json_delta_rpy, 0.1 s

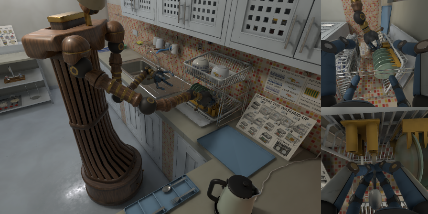R 884 276 143, 62 63 -47, -25 72 65, 9, tips 0 -13 178, 14 -2 178, 2 16 178, -16 -1 179. L 472 404 210, 84 -54 -10, -44 -56 -70, 129, tips 0 74 179, 74 0 179, 0 -75 179, -74 0 179. Base. Camera 799 -1179 980, -20 82 -54, 97 24 0

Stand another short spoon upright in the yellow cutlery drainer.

{"right": {"position": {"x": -1.9, "y": -2.1, "z": -2.8}, "rotation": {"roll": -0.7, "pitch": 0.6, "yaw": 0.0}, "grip": 0.00, "thumb": {"thumb_x": 0.0, "thumb_y": 1.0, "thumb_z": -0.2}, "index": {"index_x": -1.4, "index_y": 1.4, "index_z": -0.7}, "middle": {"middle_x": 1.1, "middle_y": 0.3, "middle_z": 0.4}, "ring": {"ring_x": -0.8, "ring_y": -1.3, "ring_z": 0.1}}, "left": {"grip": 0.67}}
